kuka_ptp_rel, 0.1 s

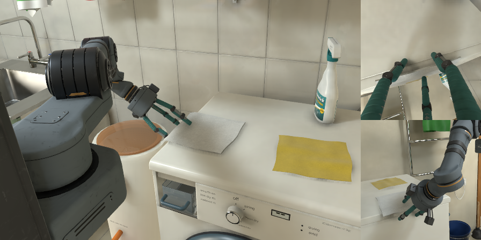R joints -17 -16 91 45 -76 87 92, 665 88 852, 21 -75 -63, 85 45 -26, 78. Torso joints 844. Camera -243 -425 1443, 77 43 -47, 46 -88 -6

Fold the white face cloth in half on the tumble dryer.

PTP_REL {A1 -0.25, A2 0.18, A3 0.31, A4 -0.38, A5 -0.34, A6 0.31, A7 -0.17}
